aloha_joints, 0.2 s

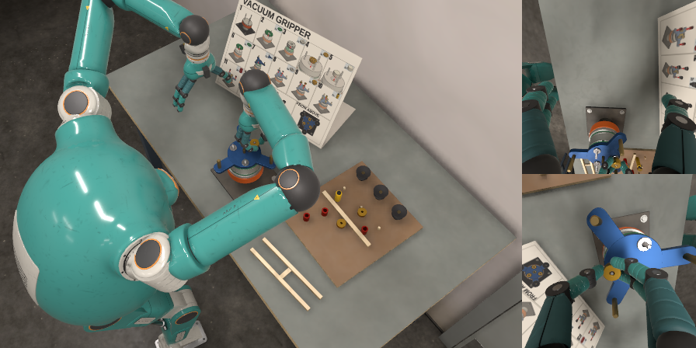R joints 132 43 -87 99 -67 84 83, 436 6 144, 0 -1 -100, -100 3 0, 13, tips 0 -15 144, 12 10 145, -12 20 147. L joints 126 85 -81 125 -65 90 72, 384 217 164, -1 0 -100, 100 9 -1, 126, tips 0 84 140, 12 -83 141, -12 -83 141. Torso joints 419. Base. Camera 63 -672 1284, 25 44 -86, 87 -50 0
[2.194, 1.485, -1.418, 2.187, -1.140, 1.575, 1.261, 1.00, 0.000, 0.084, 0.140, 0.012, -0.083, 0.141, -0.012, -0.083, 0.141, 2.307, 0.750, -1.514, 1.724, -1.164, 1.464, 1.453, 0.10, 0.000, -0.015, 0.144, 0.012, 0.010, 0.145, -0.012, 0.020, 0.147, 0.419, 0.000, 0.000, 0.000]

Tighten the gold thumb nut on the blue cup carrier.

[2.193, 1.488, -1.418, 2.187, -1.140, 1.575, 1.259, 1.00, 0.000, 0.084, 0.141, 0.012, -0.082, 0.142, -0.012, -0.083, 0.142, 2.309, 0.743, -1.513, 1.719, -1.164, 1.461, 1.453, 0.15, 0.000, -0.019, 0.144, 0.012, 0.014, 0.145, -0.012, 0.023, 0.147, 0.419, 0.000, 0.000, 0.000]
